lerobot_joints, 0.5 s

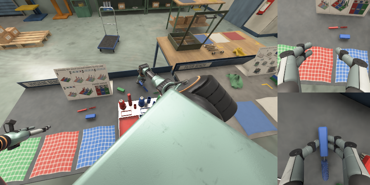R joints 24 29 49 29 -67 82, 542 -517 24, 19 -4 -98, -20 -98 0, 17, tips 0 -18 145, 12 16 147, -12 16 146. L joints 17 19 105 37 -93 65, 576 254 249, 43 -30 -85, -58 -82 0, 61, tips 0 40 145, 12 -38 146, -12 -39 146. Torso joints 879. Base. Head -45 56. Camera 105 -51 788, 39 -39 -83, -71 -71 0
{"right_j1.pos": 24.5, "right_j2.pos": 29.4, "right_j3.pos": 49.3, "right_j4.pos": 28.5, "right_j5.pos": -67.1, "right_j6.pos": 82.0, "right_grip.pos": 13, "right_thumb_x.pos": 0.0, "right_thumb_y.pos": -17.8, "right_thumb_z.pos": 145.0, "right_index_x.pos": 11.5, "right_index_y.pos": 15.9, "right_index_z.pos": 146.6, "right_middle_x.pos": -11.5, "right_middle_y.pos": 16.1, "right_middle_z.pos": 146.3, "left_j1.pos": 17.1, "left_j2.pos": 19.3, "left_j3.pos": 105.4, "left_j4.pos": 36.7, "left_j5.pos": -92.8, "left_j6.pos": 65.2, "left_grip.pos": 49, "left_thumb_x.pos": 0.0, "left_thumb_y.pos": 39.9, "left_thumb_z.pos": 145.0, "left_index_x.pos": 11.5, "left_index_y.pos": -38.5, "left_index_z.pos": 146.3, "left_middle_x.pos": -11.5, "left_middle_y.pos": -38.8, "left_middle_z.pos": 146.2, "t1.pos": 878.7, "forward.pos": 0.0, "left.pos": 0.0, "turn_left.pos": 0.0, "pan.pos": -45.0, "tilt.pos": 56.1}

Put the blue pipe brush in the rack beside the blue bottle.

{"right_j1.pos": 22.1, "right_j2.pos": 31.7, "right_j3.pos": 58.0, "right_j4.pos": 30.1, "right_j5.pos": -73.1, "right_j6.pos": 85.2, "right_grip.pos": 2, "right_thumb_x.pos": 0.0, "right_thumb_y.pos": -3.0, "right_thumb_z.pos": 139.0, "right_index_x.pos": 11.5, "right_index_y.pos": 2.2, "right_index_z.pos": 141.8, "right_middle_x.pos": -11.5, "right_middle_y.pos": 4.3, "right_middle_z.pos": 141.7, "left_j1.pos": 17.1, "left_j2.pos": 19.3, "left_j3.pos": 105.4, "left_j4.pos": 36.7, "left_j5.pos": -92.8, "left_j6.pos": 65.2, "left_grip.pos": 49, "left_thumb_x.pos": 0.0, "left_thumb_y.pos": 40.1, "left_thumb_z.pos": 145.0, "left_index_x.pos": 11.5, "left_index_y.pos": -38.7, "left_index_z.pos": 146.3, "left_middle_x.pos": -11.5, "left_middle_y.pos": -39.1, "left_middle_z.pos": 146.3, "t1.pos": 878.7, "forward.pos": 0.0, "left.pos": 0.2, "turn_left.pos": 0.0, "pan.pos": -45.0, "tilt.pos": 56.1}
